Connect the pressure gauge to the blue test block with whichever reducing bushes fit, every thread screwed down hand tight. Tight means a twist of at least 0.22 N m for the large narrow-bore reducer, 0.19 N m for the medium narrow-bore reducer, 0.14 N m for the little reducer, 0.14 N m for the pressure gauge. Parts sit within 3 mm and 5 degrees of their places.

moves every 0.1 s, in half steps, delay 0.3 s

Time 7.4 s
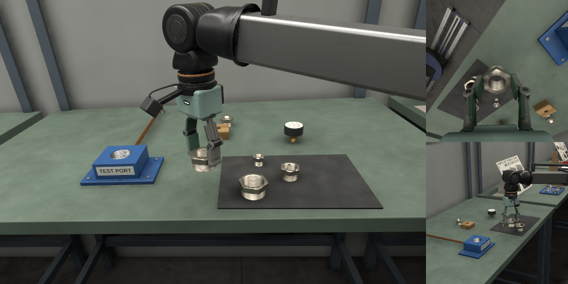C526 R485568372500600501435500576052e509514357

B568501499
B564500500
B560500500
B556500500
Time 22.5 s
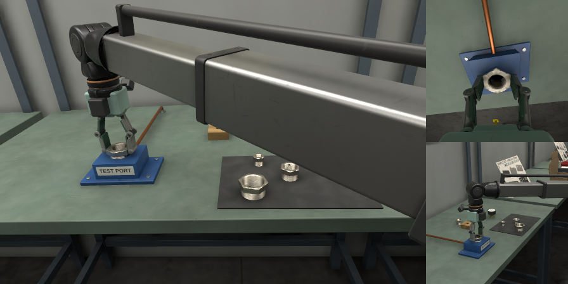C526 R439573397500600501596500472052e457519379

R500500500500642500500
R500500500500636500500
R500500500500600500500
R500500500500558500516
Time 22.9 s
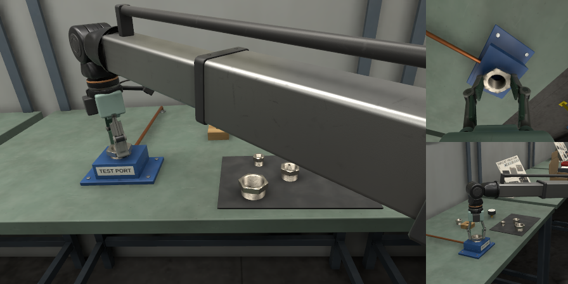C526 R439573397500600500540500408052e457519379

hold
hold
hold
R500500500500492500500
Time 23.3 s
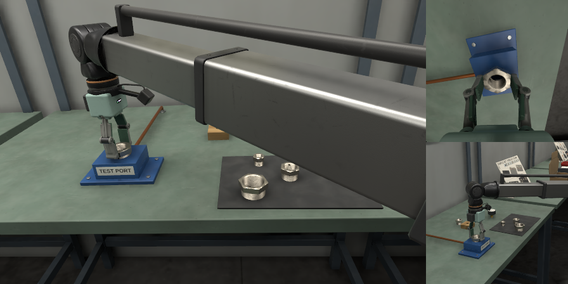C526 R439573397501600500477500403052e456519379

R500500500500452500500
R500500500500404500500
R500500500500368500500
R500500500500356500500
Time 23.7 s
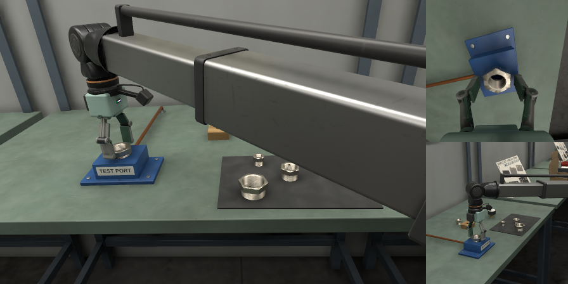C526 R439573397501600500475500403068e456519379

R500500500500354500500
R500500500500354500500
R500500500500352500500
R500500500500352500500
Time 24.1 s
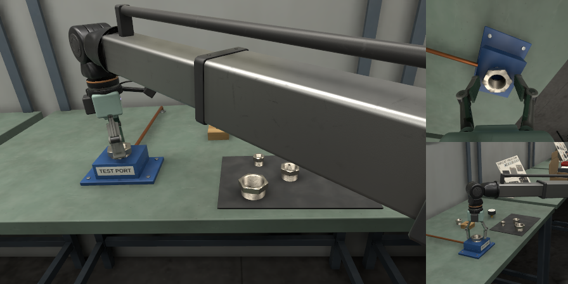C526 R439573397500600500540500408068e457519379

R500500500500352500500
R500500500500354500500
R500500500500354500500
R500500500500352500500
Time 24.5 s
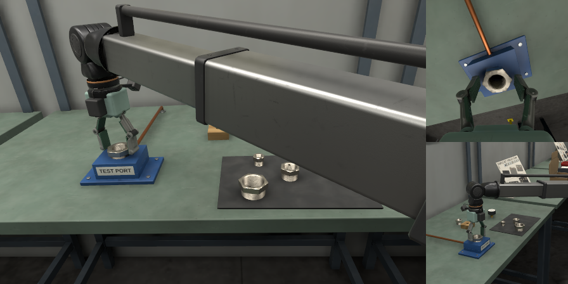C526 R439573397500600501596500474068e457519379

R500500500500352500500
R499500498500352500500
R499500498500354500500
R500500500500354500500
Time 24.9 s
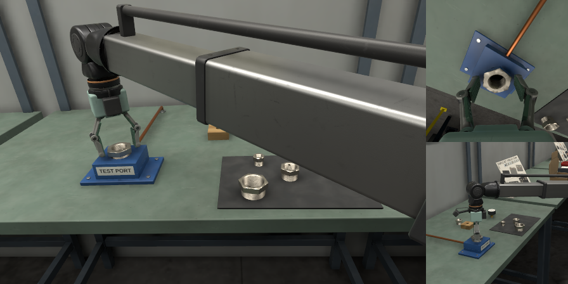C526 R439573397499600500581500558068e457519379

R500500500500352500500
R500500500500352500500
R500500500500352500500
R500500500500354500500
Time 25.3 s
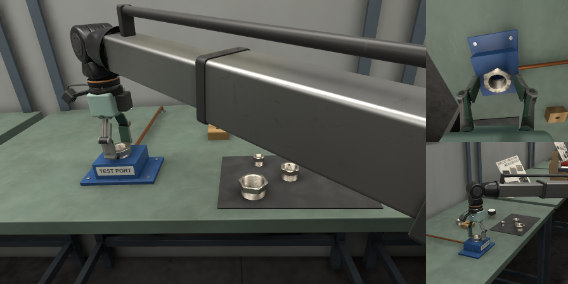C526 R439573397499600500506500600068e457519379

R500500500500354500500
R500500500500354500500
R500500500500364500500
R500500500500382500460
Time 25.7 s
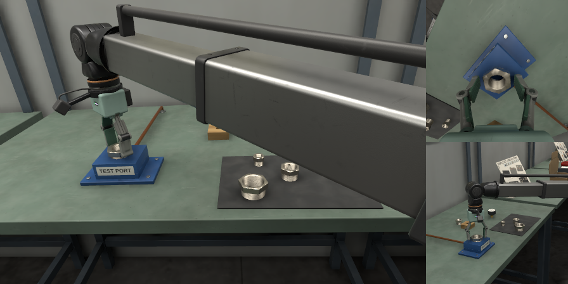C526 R439573397500600499426500567068e457519380

R500500500500422500460
R500500500500460500460
R500500500500488500460
R500500500500498500460
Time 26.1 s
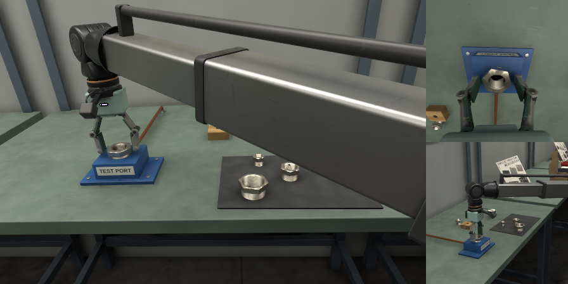C526 R439573397501600499400500491068e456519380

R500500500500500500490
R500500500500500500490
R500500500500500500490
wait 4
R500500500500548500500
R500500500501598502500
R500502500501634502500
